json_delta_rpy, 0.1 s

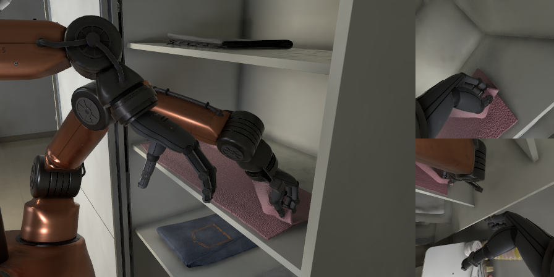R 447 -118 1163, 0 0 -100, 100 0 0, 81, tips 13 -10 103, 18 89 104, 3 90 105, -11 90 102. L 618 89 1024, 4 4 -100, -71 -71 -6, 0, tips 15 -37 101, 22 -50 105, 4 -51 105, -11 -47 102. Camera 567 -532 1373, -17 94 -30, 98 19 3

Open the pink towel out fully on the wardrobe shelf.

{"left": {"position": {"x": -0.6, "y": -0.6, "z": -3.6}, "grip": 0.00}}
